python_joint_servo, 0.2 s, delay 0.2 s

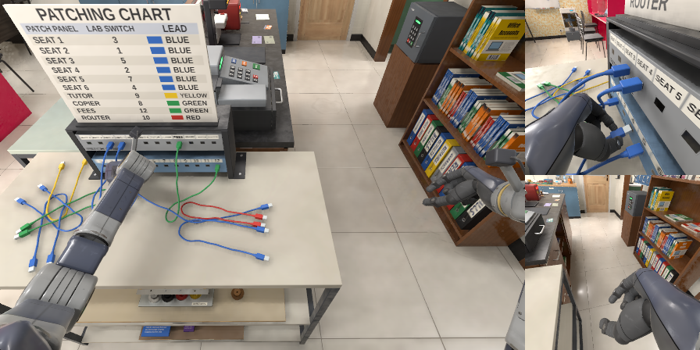R joints 76 35 -40 113 47 -90 32, 458 -372 1058, 28 45 -85, 85 -53 0, 15, tips 15 25 124, 15 68 125, 6 43 74, -10 40 66, -22 39 59. L joints 34 48 -51 53 -11 -64 118, 683 426 893, 58 2 -81, 0 -100 -2, 1, tips 16 -37 124, 15 -60 125, 7 -45 63, -10 -43 56, -22 -42 51. Torso joints 633. Base. Head 0 47. Camera 113 -1 1494, 68 0 -73, 0 -100 0
right.servo_j([1.334, 0.606, -0.702, 1.974, 0.819, -1.579, 0.566])
right.gripper.move(0.015)
right.move_thumb(0.015, 0.025, 0.124)
right.move_index(0.015, 0.068, 0.125)
right.move_middle(0.006, 0.043, 0.074)
right.move_ring(-0.010, 0.040, 0.066)
right.move_little(-0.022, 0.039, 0.059)
left.servo_j([0.599, 0.839, -0.896, 0.926, -0.187, -1.114, 2.060])
left.gripper.move(0.001)
left.move_thumb(0.016, -0.037, 0.124)
left.move_index(0.015, -0.060, 0.125)
left.move_middle(0.007, -0.045, 0.063)
left.move_ring(-0.010, -0.043, 0.056)
left.move_little(-0.022, -0.042, 0.051)
torso.move(0.633)
base.move(0.000, 0.000, 0.000)
head.move(-0.001, 0.820)

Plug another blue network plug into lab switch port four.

right.move_thumb(0.016, 0.025, 0.124)
right.move_index(0.015, 0.067, 0.125)
right.move_little(-0.021, 0.039, 0.059)
left.servo_j([0.588, 0.848, -0.891, 0.900, -0.183, -1.101, 2.063])
left.move_thumb(0.016, -0.051, 0.119)
left.move_index(0.017, -0.047, 0.120)
left.move_middle(0.007, -0.046, 0.063)
left.move_little(-0.021, -0.042, 0.051)
head.move(-0.004, 0.819)
